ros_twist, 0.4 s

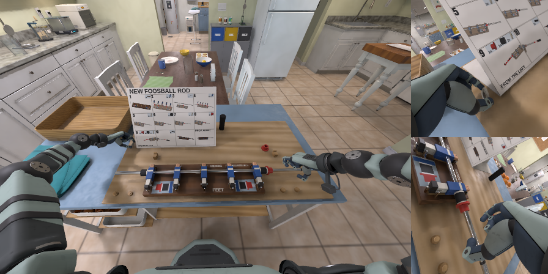R 386 -340 933, -1 0 -100, 86 50 -1, 24, tips 14 14 91, 14 65 92, 5 36 62, -8 34 55. L 605 377 856, 0 -55 -84, -96 24 -16, 11, tips 13 -23 104, 12 -56 105, 5 -38 53, -8 -35 47. Base. Camera 134 -1 1411, 68 -2 -74, -2 -100 0

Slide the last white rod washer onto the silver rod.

right_twist: {linear: {x: 0.000, y: 0.000, z: 0.000}, angular: {x: 0.00, y: 0.00, z: 0.00}}
right_gripper: {position: 0.024}
right_thumb: {thumb_x: 0.000, thumb_y: 0.000, thumb_z: 0.000}
right_index: {index_x: 0.000, index_y: 0.000, index_z: 0.000}
right_middle: {middle_x: 0.000, middle_y: 0.000, middle_z: 0.000}
right_ring: {ring_x: 0.000, ring_y: 0.000, ring_z: 0.000}
left_twist: {linear: {x: -0.118, y: 0.027, z: 0.030}, angular: {x: -0.16, y: 0.00, z: 0.10}}
left_gripper: {position: 0.000}
left_thumb: {thumb_x: 0.000, thumb_y: 0.000, thumb_z: 0.000}
left_index: {index_x: 0.000, index_y: 0.000, index_z: 0.000}
left_middle: {middle_x: 0.000, middle_y: 0.000, middle_z: 0.000}
left_ring: {ring_x: 0.000, ring_y: 0.000, ring_z: 0.000}
cmd_vel: {linear: {x: 0.000, y: 0.000}, angular: {z: 0.000}}
